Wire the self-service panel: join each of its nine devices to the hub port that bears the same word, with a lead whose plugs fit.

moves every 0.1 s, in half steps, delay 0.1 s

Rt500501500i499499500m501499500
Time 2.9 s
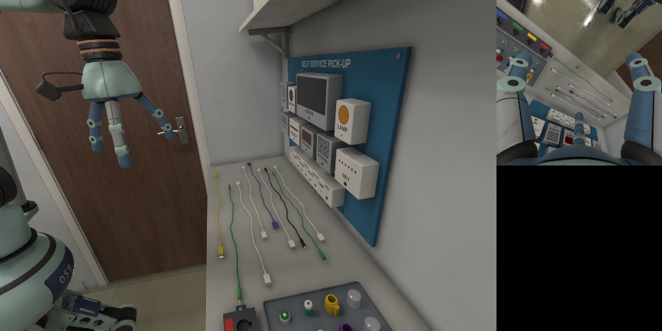C525 R437530354500600500470500595142t500418647i571541647m429541647e351463368

Ri496498501m504498501
Rt500519506i485491505m515491505
Rt500522506i485491504m515491504
Rt500522506i485491504m515491504
Rt500523503i485491502m516491502
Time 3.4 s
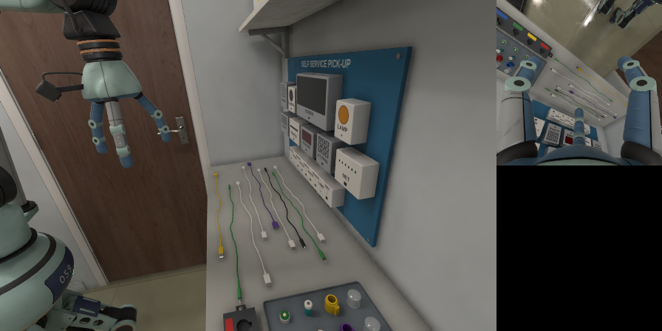C525 R437530354500600500470500595113t500437652i557532651m443532651e351463368

Rt500523501i487493501m516491501
Rt500523499i490495500m516491500
Rt500522497i493496499m515491499
Rt500521495i494497499m515492498
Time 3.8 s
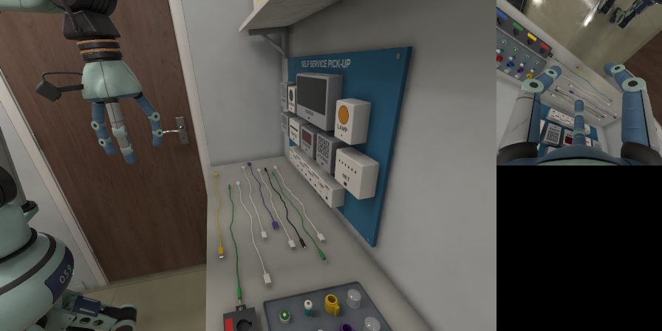C525 R437530354500600500470500595073t500463654i543525652m460523652e351463368

Rt500517494i495497498m515492497
Rt500511495i495497498m513493497
Ri496497498m511493497
Ri496497498m510494498
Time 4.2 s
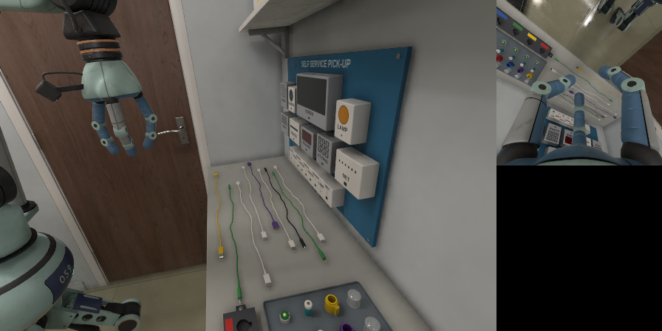C525 R437530354500600500470500595038t500486648i536521650m478513650e351463368

Ri496498498m509495498 B502502499
Ri496498498 B508506498
B516511495
Ri498499499 B524517493
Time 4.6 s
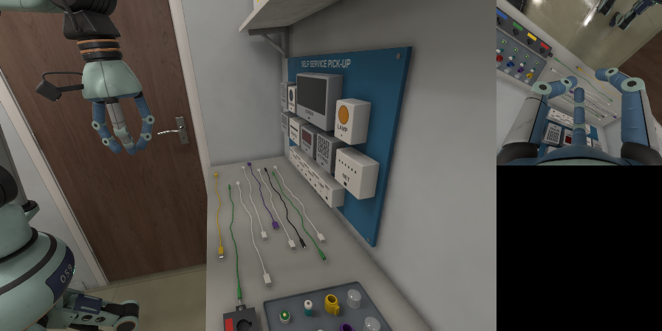C525 R438530355500600500470500595024t500488647i531518647m489507647e354463372

B531522491
B537526489
B542529487
B546532486
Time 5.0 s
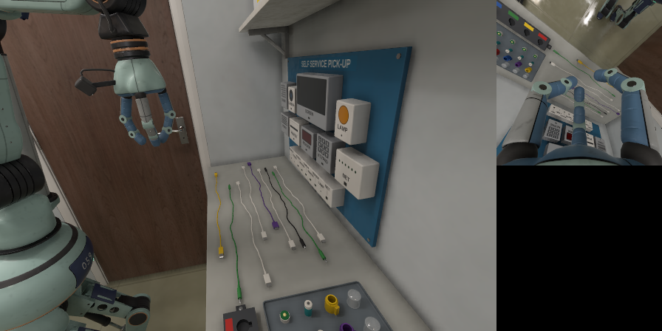C525 R449530366500600500473500596023t500488647i530517647m490506647e366463386

B547533486
B548534486
B549535485
B548534486
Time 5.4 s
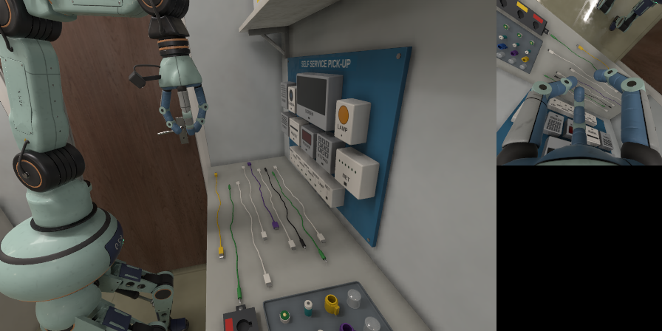C525 R464530382500600500477500597023t500488647i530517647m490506647e382463405

B546532487
B541528488
B535524489
B529520491
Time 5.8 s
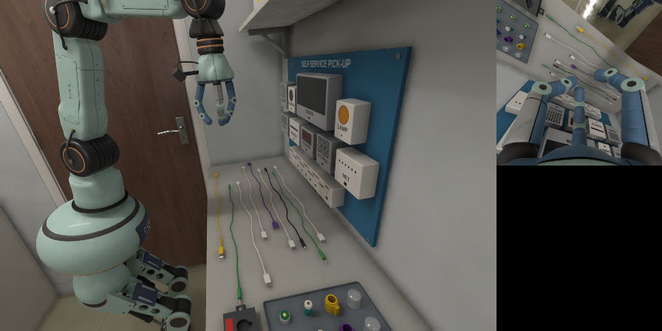C525 R480530396500600500481500598023t500488647i530517647m490506647e398463421

B521515493
B514510495
B506505498
hold
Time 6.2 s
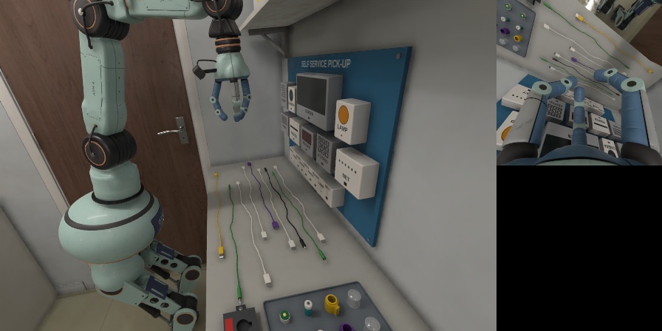C525 R487530401500600500483500599023t500488647i530517647m490506647e403463427

hold
hold
hold
hold
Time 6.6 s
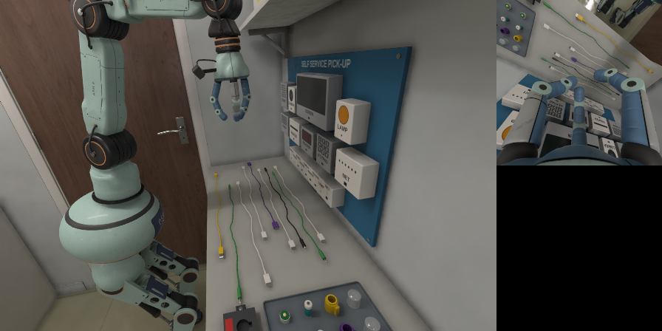C525 R486530401500600500483500599023t500488647i530517647m490506647e403463427

R500502500
R502508496498504500500
R506516494496512500500
R512526492494518498500
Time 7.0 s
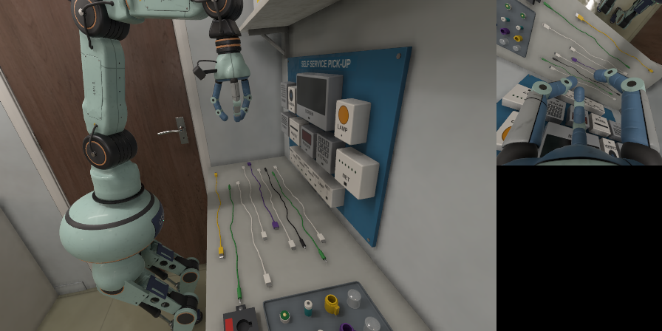C525 R486531400500600499485501599023t500488647i530517647m490506647e404464427

R514536490492522496500
R516546486492526496500
R518554484490532494500
R520562484488536492500
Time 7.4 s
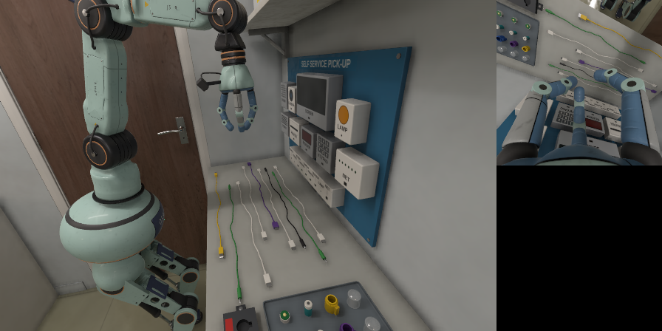C525 R490540398502600493504507600023t500488647i530517647m490506647e407465426

R522568486488540490500
R524574488488542488500
R524580490488544484500
R522584496488546480500
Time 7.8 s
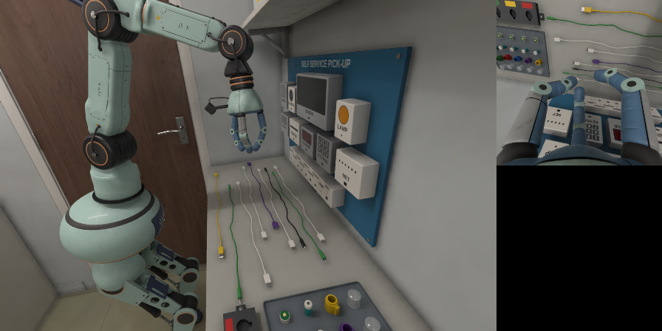C525 R495556394506598483535514593023t500488647i529517647m490506647e413467426

R522584504492544476500
R524582512496542472500
R526582522500540470500
R528578536504536466500
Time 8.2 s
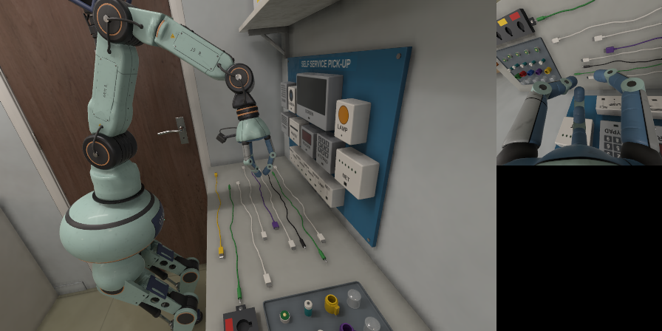C525 R501575395516595475566508575023t500488647i529517647m490506647e419469426

R530574552512532464500
R531568572520528462500
R529560590528522462500
R525550608536516466500
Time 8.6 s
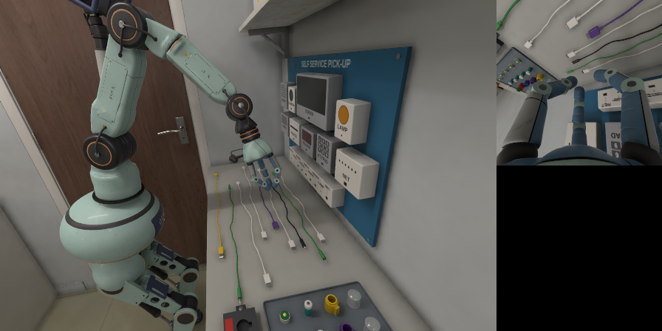C525 R508590409535591479581482556023t500488647i529517647m490506647e424472429

R517544626546514470500
R503536636552510476500
R487530640554506481500
R473526646558504491500
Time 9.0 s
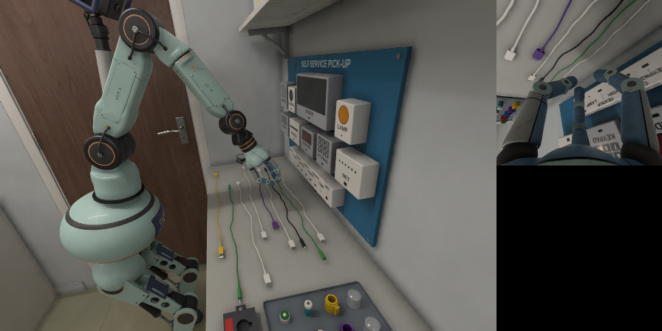C525 R511598433551586501579453539023t500488647i529517647m490506647e427474432

R459520644560502501500
R449512630558500507500
R441506619556498511500
R437502605550498516500
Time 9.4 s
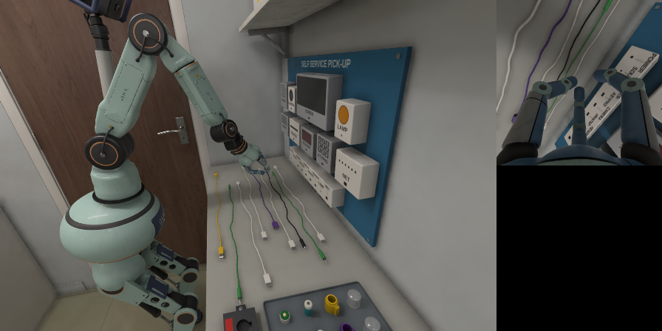C525 R502602464552578534580441512023t500488647i529517647m490506647e430476437

R439498589544498520500
R443496577538496520500
R451496560530496518500
R460494544524496516500
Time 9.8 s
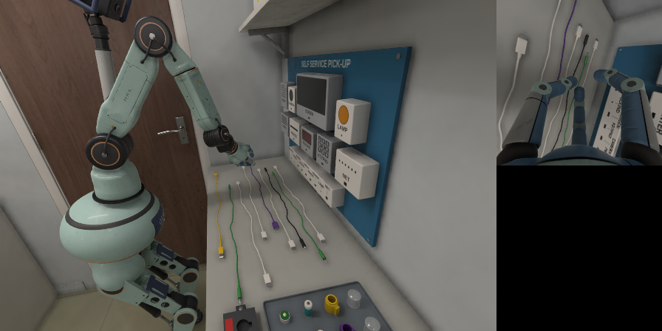C525 R488602485541569559588452495023t500488647i529517647m490506647e431477440

R470494530516496512500
R482498518510498506500
hold
hold
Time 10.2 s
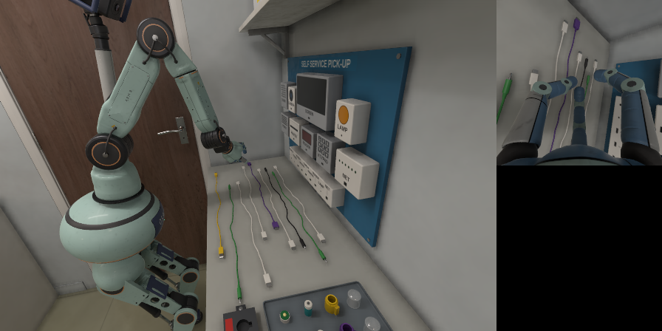C525 R481601493534564568592462490023t500488647i529517647m490506647e432478442

hold
hold
Rt500489500i494497502m494503499
Ri489493497
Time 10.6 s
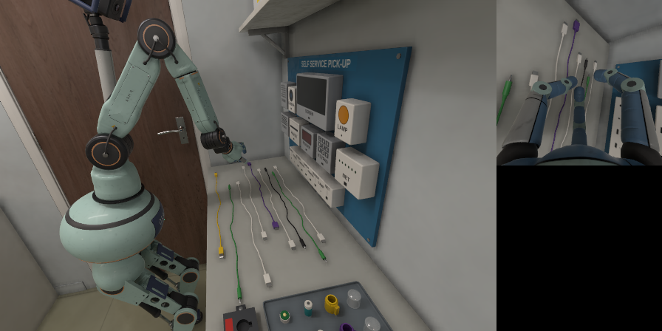C525 R481601493534564569592461491024t500485647i528516647m489507646e432478442

Rt500492500i486492495m493504500
Ri486492494m494503501
Ri487493493
Ri488493493
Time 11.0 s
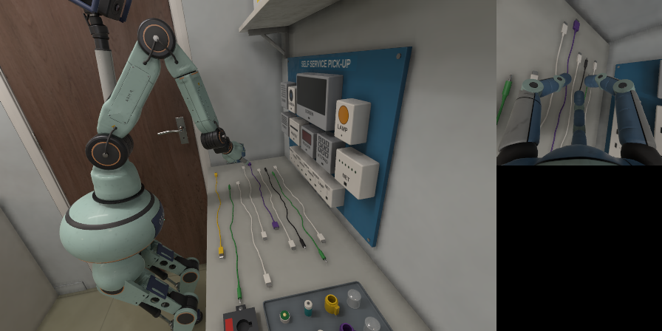C525 R481601493534564569592461491023t500477647i514508642m482510646e432478442

Ri489494493m499501500
Ri490494495
Ri491495495
Ri492495495
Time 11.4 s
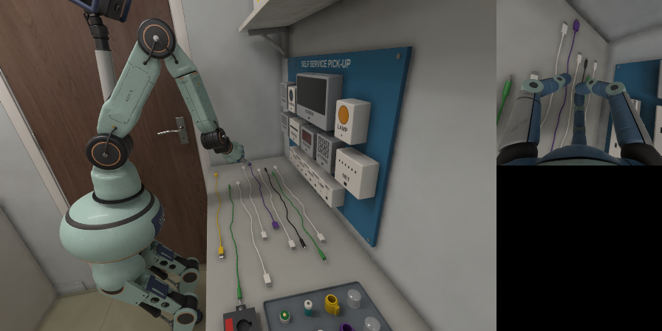C525 R481601493534564569592461491015t500477647i499499634m480511647e432478442

Ri492495495
hold
R502500502
R516500514500496500500
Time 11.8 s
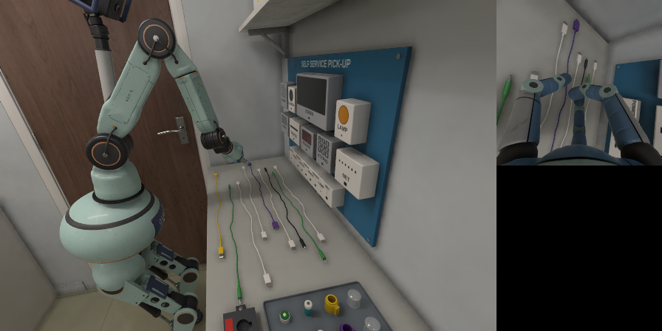C525 R481601493534564569592461491021t500477647i491495629m480511647e432478442

R534502528500490502500
R554506543500484502500
R569508555500480500500
R573514557500478500500
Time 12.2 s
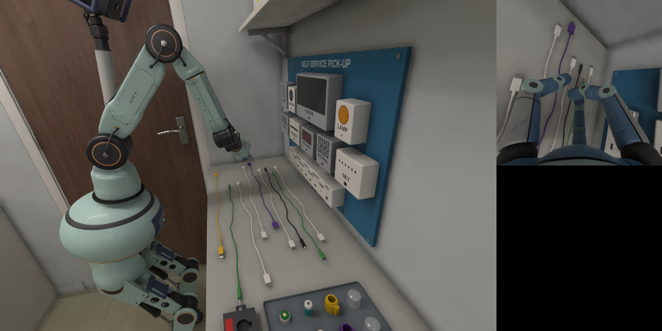C525 R492602502526565572593462501021t500477647i491494629m480511647e438484445

R571518555500478500500
R566522551502478500500
R564524549502480500500
R562528545500480498500
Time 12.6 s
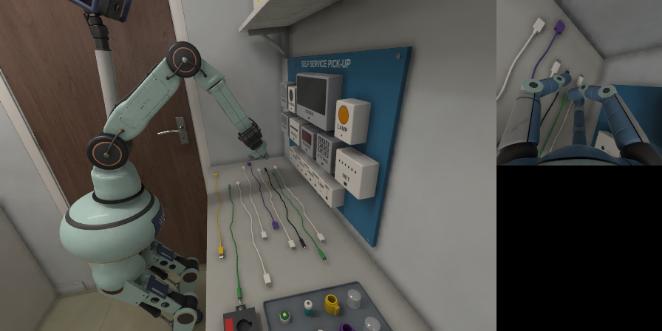C525 R506607514513564575591463517021t500477647i491494629m480511647e449497450

R558536543500478498500
R554548539502478500500
R550558534502478500500
R540554528500482500500
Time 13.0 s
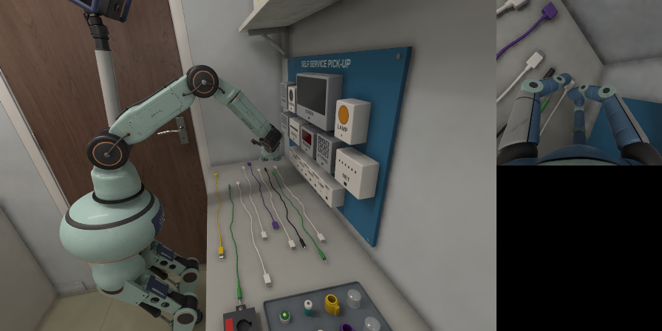C525 R518617523499564576587463532021t500477647i491494629m480511647e459516455

R528540520500488498500
R514520510
R504506502
hold
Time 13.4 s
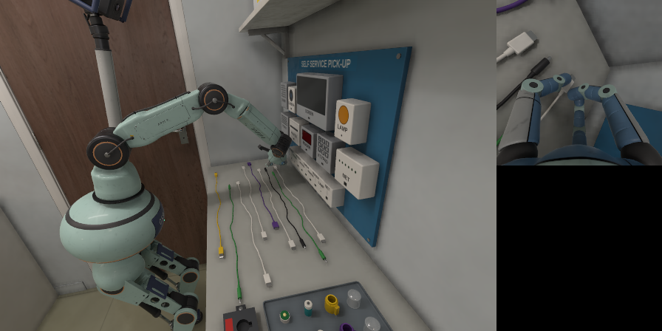C525 R521622526495565576585462537021t500477647i491494629m480511647e462525456

R500500500500500500500
hold
hold
R500506500
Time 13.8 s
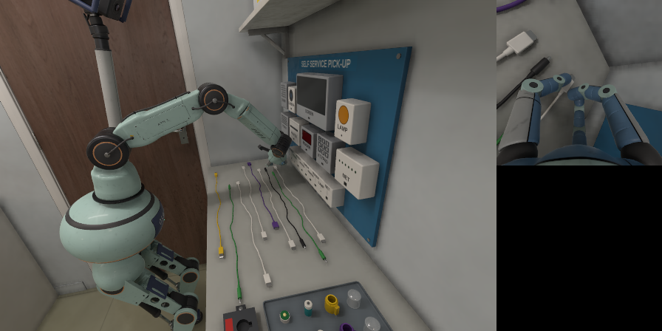C525 R521623526495565576585462537021t500477647i491494629m480511647e462525456

R500512500
R502520500
R502524500
R502522500
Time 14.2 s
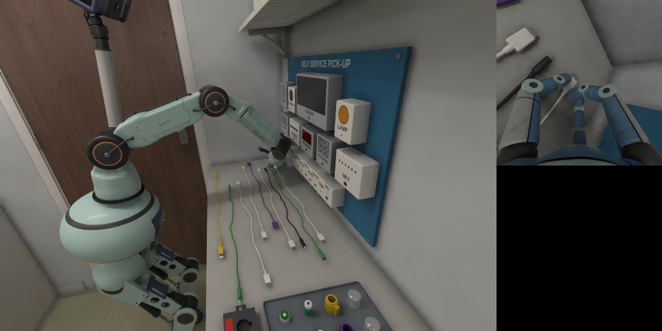C525 R522626526495565576585462537021t500477647i491494629m480511647e463529456

R502516500502502498500
hold
R500504500500500500500
Rt500498501
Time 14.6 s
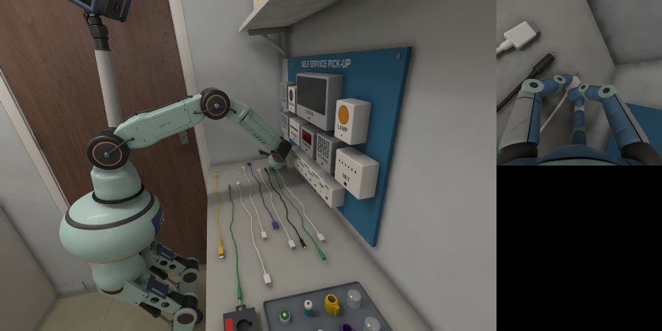C525 R522628526496564577585461537020t500479646i491494629m481512646e464530456

Rt500497501
hold
R500506500t500496501
hold
R502508500t500495501
Rm499499501
Rm498499501
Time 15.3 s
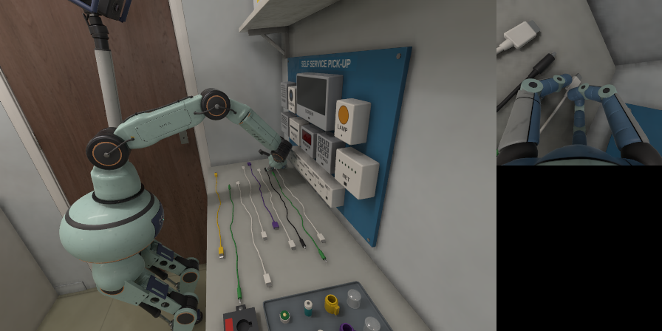C525 R522628526496564577585462537020t500478645i491494629m481511647e464530457

R500506500t500495502m497499501
Rm496499501
Rt500504503m505494501
Rt500506503
Rt500504503
Rt500499503m499499501
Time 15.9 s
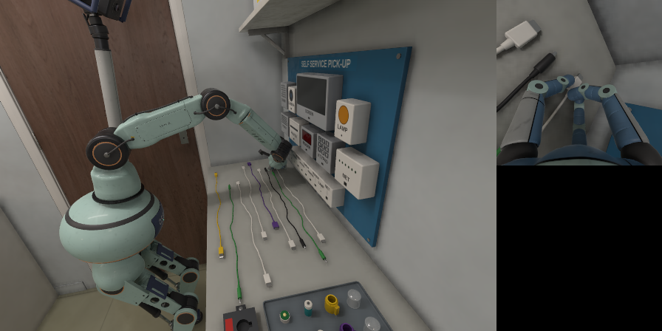C525 R522628526496564577585462537013t500484648i491494629m485509648e464530456

Rt500497502m498499501
Rt500495502
hold
Rt500494502m498499501
Rm497499501
Rt500493502m496500501
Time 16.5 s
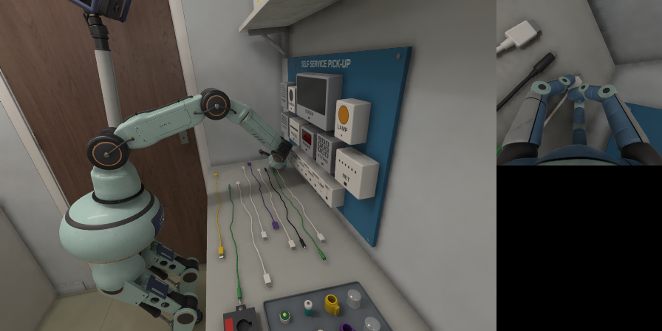C525 R522628526496564577585461537014t500484649i491494629m484509649e464530456

hold
Rt500492503m495501502
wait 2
R498504502
R498500504
R498494504
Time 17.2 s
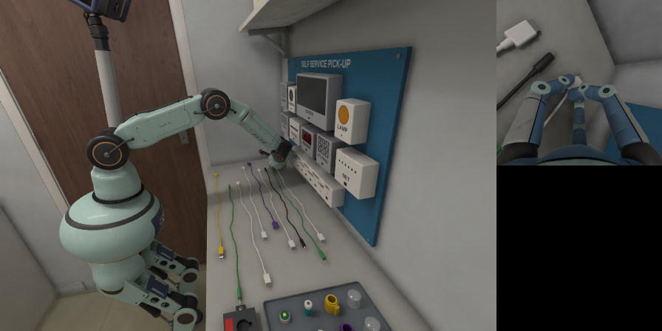C525 R522628526496564577585461537016t500482650i491494629m483510650e464530456

R498488502t500498502m499499501
R496480498t500502501m501498500
R494474494
R492470492m501499500
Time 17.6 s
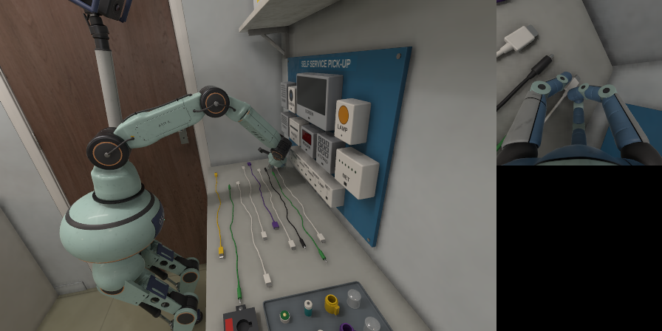C525 R521624526496564577585461537018t500480652i491494629m481509651e462526456

R490470490t500501500
R488470488
R488476488
R494488494
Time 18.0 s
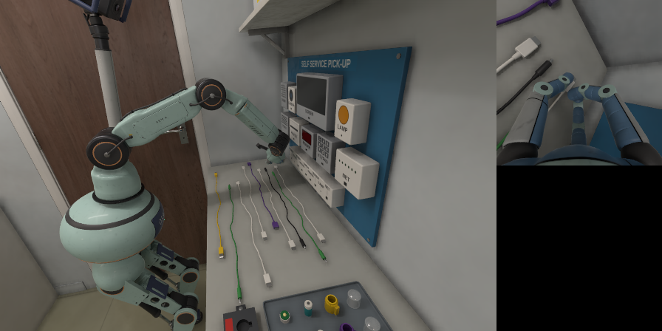C525 R519618524496564577585461536017t500481652i491494629m482508651e460519454

hold
R500500500
hold
hold
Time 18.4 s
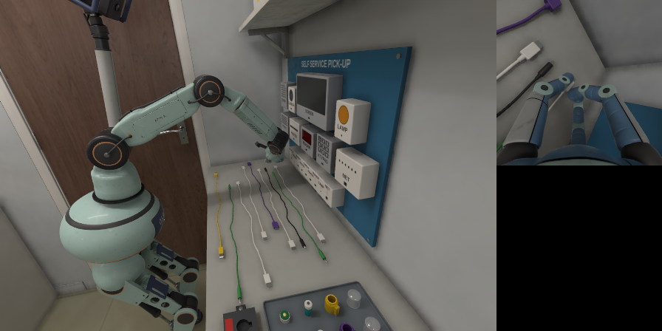C525 R519617523496564577585461537017t500481652i491494629m482508651e460518454

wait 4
Rt500497498m496505499
Rt500492498
Rt500494498m497503499
Rt500501497m501500498
